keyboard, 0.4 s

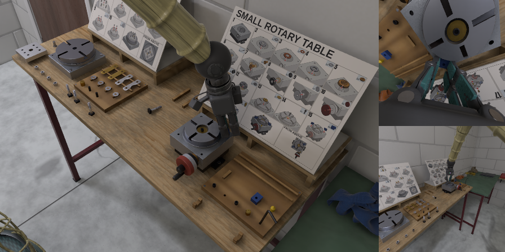R 112 687 668, 25 97 0, 0 0 100, 20. Base. Camera 1650, 0 71 70, 100 0 0

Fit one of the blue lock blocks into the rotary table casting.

> r1 w1 z15
